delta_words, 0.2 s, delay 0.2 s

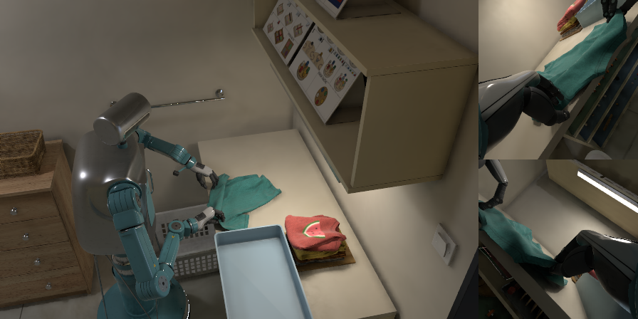R -124 1339 1363, 61 70 38, 59 -72 37, 0, tips 13 38 126, 18 49 125, 5 49 126. L -186 1357 1608, 20 98 -3, -96 20 17, 25, tips 15 -27 124, 21 -67 126, 4 -67 126. Base. Camera 1378, -2 60 80, 100 3 0

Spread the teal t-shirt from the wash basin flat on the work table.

Rt504523491i502488495m500494497 L right 4 down 1 near 1 tipaway 0 close 10t500495499i500505499m500504499 B500500500
